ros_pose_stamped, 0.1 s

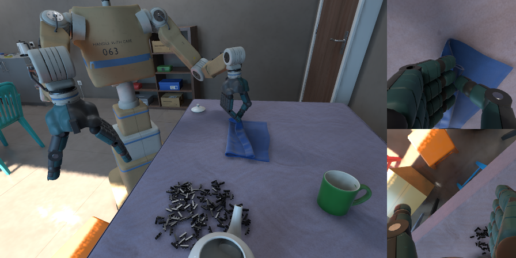R 646 -262 154, 0 0 -100, 0 100 0, 156, tips 0 -96 181, 43 93 184, 14 93 184, -14 93 184, -43 93 184. L 548 375 71, 8 1 -100, 35 94 3, 0, tips 0 20 177, 43 -3 182, 14 -3 182, -14 -3 182, -43 -3 182. Camera 1206 -224 490, -77 42 -49, 51 86 -7
right_pose: {position: {x: 0.6462, y: -0.2617, z: 0.1536}, orientation: {x: 0.001, y: 1.000, z: -0.001, w: 0.000}}
right_gripper: {position: 0.1564}
right_thumb: {thumb_x: 0.0000, thumb_y: -0.0958, thumb_z: 0.1806}
right_index: {index_x: 0.0427, index_y: 0.0929, index_z: 0.1837}
right_middle: {middle_x: 0.0142, middle_y: 0.0929, middle_z: 0.1837}
right_ring: {ring_x: -0.0142, ring_y: 0.0929, ring_z: 0.1837}
right_little: {little_x: -0.0427, little_y: 0.0929, little_z: 0.1837}
left_pose: {position: {x: 0.5476, y: 0.3751, z: 0.0711}, orientation: {x: 0.179, y: 0.983, z: 0.011, w: 0.038}}
left_gripper: {position: 0.0000}
left_thumb: {thumb_x: 0.0000, thumb_y: 0.0200, thumb_z: 0.1774}
left_index: {index_x: 0.0427, index_y: -0.0029, index_z: 0.1817}
left_middle: {middle_x: 0.0142, middle_y: -0.0030, middle_z: 0.1817}
left_ring: {ring_x: -0.0142, ring_y: -0.0030, ring_z: 0.1817}
left_little: {little_x: -0.0427, little_y: -0.0029, little_z: 0.1817}

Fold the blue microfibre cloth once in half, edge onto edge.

right_pose: {position: {x: 0.6459, y: -0.2616, z: 0.1536}, orientation: {x: 0.001, y: 1.000, z: -0.001, w: 0.000}}
left_pose: {position: {x: 0.5591, y: 0.4055, z: 0.0689}, orientation: {x: 0.247, y: 0.969, z: 0.002, w: 0.014}}
left_thumb: {thumb_x: 0.0000, thumb_y: 0.0078, thumb_z: 0.1727}
left_index: {index_x: 0.0427, index_y: 0.0020, index_z: 0.1795}
left_middle: {middle_x: 0.0142, middle_y: 0.0020, middle_z: 0.1795}
left_ring: {ring_x: -0.0142, ring_y: 0.0020, ring_z: 0.1795}
left_little: {little_x: -0.0427, little_y: 0.0020, little_z: 0.1795}
